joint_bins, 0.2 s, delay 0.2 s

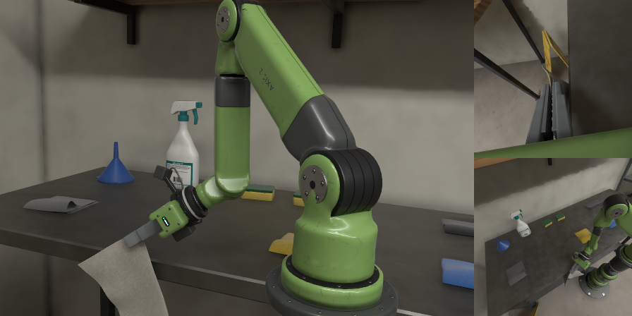R joints -52 45 139 110 68 -17, 111 394 30, -21 80 -57, 98 21 -7, 3. Camera -559 -68 344, 92 34 -18, 35 -93 4

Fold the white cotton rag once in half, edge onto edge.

137 130 121 123 124 158 14
